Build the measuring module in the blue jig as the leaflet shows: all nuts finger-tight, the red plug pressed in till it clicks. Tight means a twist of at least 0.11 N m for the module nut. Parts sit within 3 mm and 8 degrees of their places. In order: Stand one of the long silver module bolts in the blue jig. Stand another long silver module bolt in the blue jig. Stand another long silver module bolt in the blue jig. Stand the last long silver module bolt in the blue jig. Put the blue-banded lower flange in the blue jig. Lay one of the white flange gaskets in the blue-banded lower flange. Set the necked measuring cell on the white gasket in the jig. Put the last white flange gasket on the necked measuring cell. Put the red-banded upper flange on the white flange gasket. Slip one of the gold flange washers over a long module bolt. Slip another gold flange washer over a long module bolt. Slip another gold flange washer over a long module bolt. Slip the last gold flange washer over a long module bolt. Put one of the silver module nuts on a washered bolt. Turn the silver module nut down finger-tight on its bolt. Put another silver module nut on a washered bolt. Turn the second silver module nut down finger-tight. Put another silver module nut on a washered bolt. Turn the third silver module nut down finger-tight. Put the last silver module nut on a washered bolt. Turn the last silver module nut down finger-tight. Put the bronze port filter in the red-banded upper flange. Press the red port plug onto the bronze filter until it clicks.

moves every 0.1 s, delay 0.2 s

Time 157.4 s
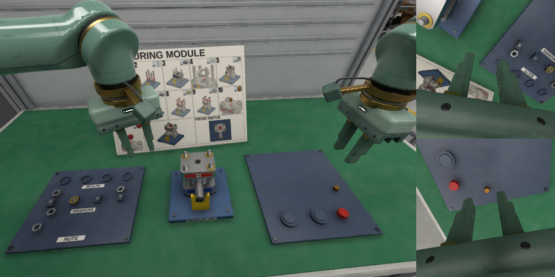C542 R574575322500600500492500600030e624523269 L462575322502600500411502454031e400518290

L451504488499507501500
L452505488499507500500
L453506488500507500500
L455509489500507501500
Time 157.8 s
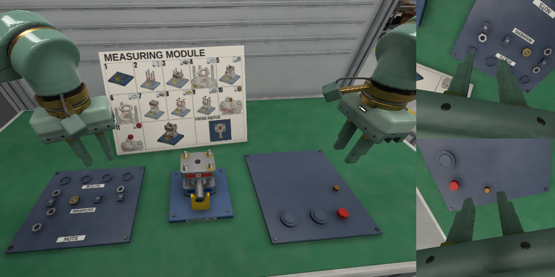C542 R574575322500600500492500600030e624523269 L441577318501600500407501464031e384520278

L462516491500506501500
L470525493499504501500
L479530496500502501500
L488531498500501501500
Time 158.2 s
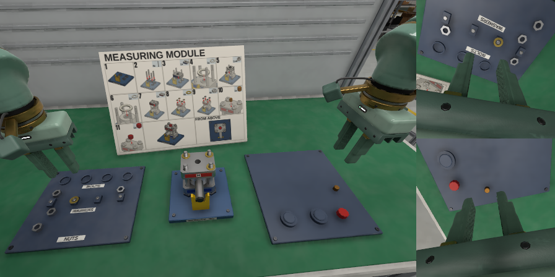C542 R574575322500600500492500600030e624523269 L423582314502600500404502473031e372525264

L495531498
L499529499
L500522500
L500514500
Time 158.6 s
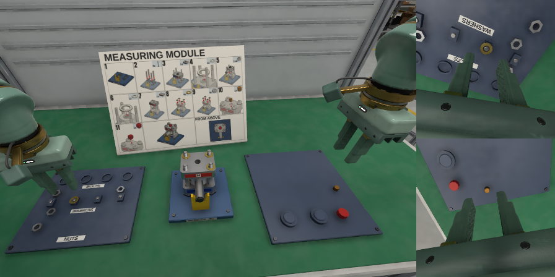C542 R574575322500600500492500600030e624523269 L418596313501600500403500474031e370531261

L500506500
hold
hold
L500503499500502500500
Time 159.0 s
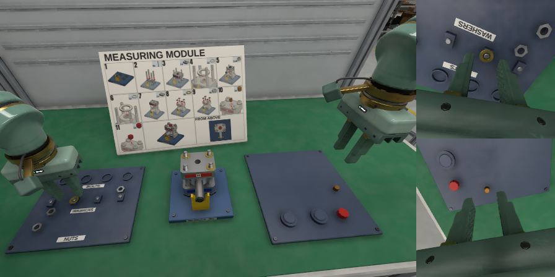C542 R574575322500600500492500600030e624523269 L418601313500600500403500474031e370534261

L500506499500504500503
L499508498500504499500
L499509498501504499494
L499508498501504500500
L500506499500504500500
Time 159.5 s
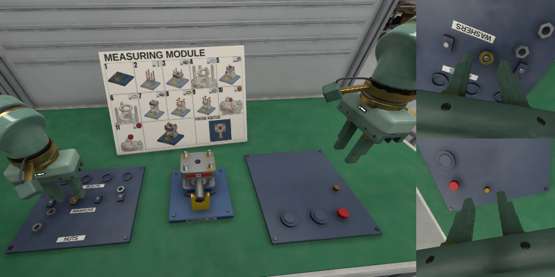C542 R574575322500600500492500600030e624523269 L418604313501600500402501478034e370534261

L500503500
hold
hold
hold
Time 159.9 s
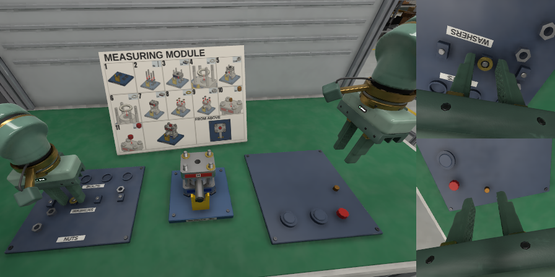C542 R574575322500600500492500600030e624523269 L418606313501600500401501483028e369535261

hold
hold
L500500499500500500485
hold
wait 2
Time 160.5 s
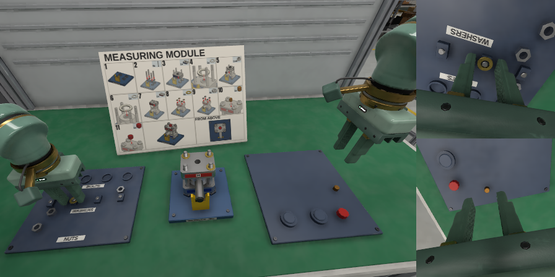C542 R574575322500600500492500600030e624523269 L418607313501600500401501483019e370535261

hold
L500499500500500500494
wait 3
L500494499
L500488499
L500479499
L500471499
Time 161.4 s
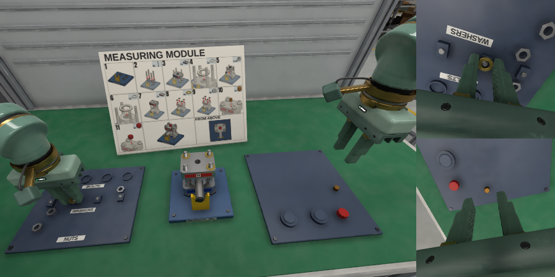C542 R574575322500600500492500600030e624523269 L418606313501600500401501483019e369535261

L500464500
L500460501
L505458501500499501500
L513460501500498501500
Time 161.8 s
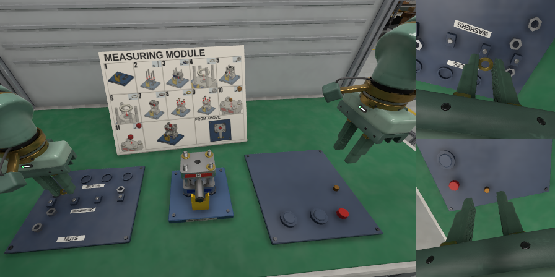C542 R574575322500600500492500600030e624523269 L418594313501600500401501483019e369532259

L526467503500495500500e513480517
L537477503500493500500
L544487504500492500500
L548495504500492499500
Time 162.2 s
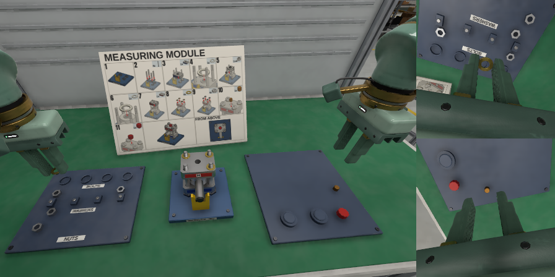C542 R574575322500600500492500600030e624523269 L424578313501600500402501479019e372524263

L549498504500491499500
L550498503500491499500
L551498504500491499500
L550499505500491499500
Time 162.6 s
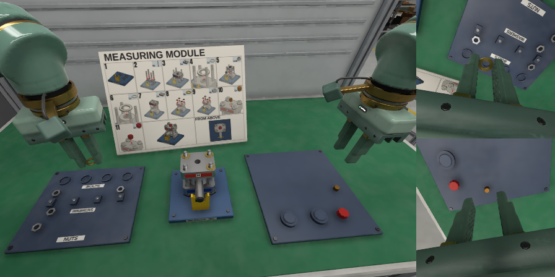C542 R574575322500600500492500600030e624523269 L444574315500600500405500467019e383519277

L549499504501491499500
L548500503501491499500
L544500503500492499500
L540500504500493499500
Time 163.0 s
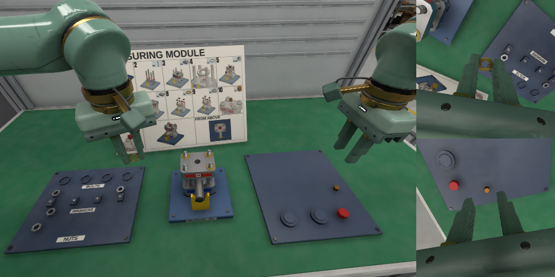C542 R574575322500600500492500600030e624523269 L465573317500600500411500455019e399518289

L532501503501495499500
L525503501501496500500
L517507501500497500500
L511512501500498499500
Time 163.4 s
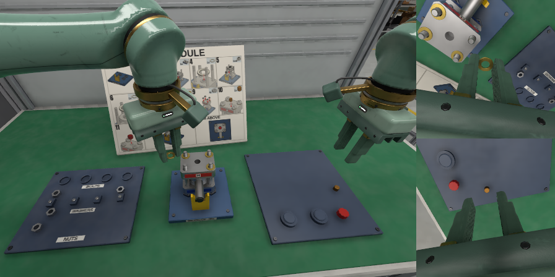C542 R574575322500600500492500600030e624523269 L482573318500600500416500446019e413517297

L506513500
L502510499
L500506499
hold
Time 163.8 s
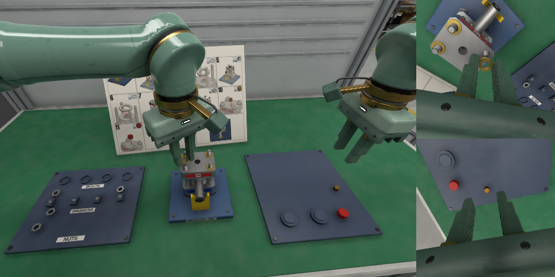C542 R574575322500600500492500600030e624523269 L488577318501600500418501443019e418520299

hold
hold
L499500499
hold
L499501499
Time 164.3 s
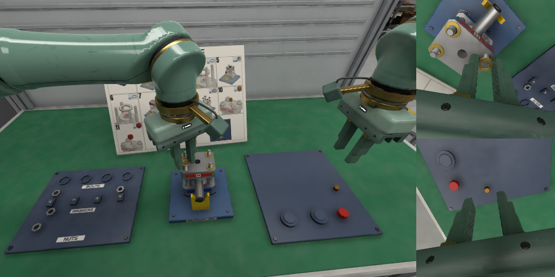C542 R574575322500600500492500600030e624523269 L488579318501600500418501443019e418521300

L500501499
L500502499
L500502499
hold
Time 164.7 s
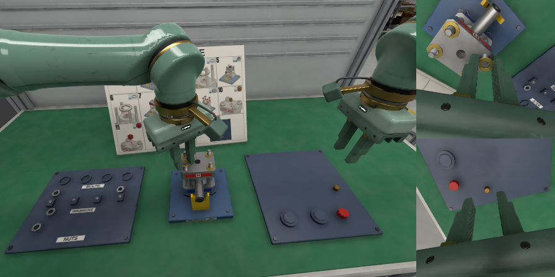C542 R574575322500600500492500600030e624523269 L487580318501600501418501443019e418521299

L500501500
L500502499
L500503499
L499503499
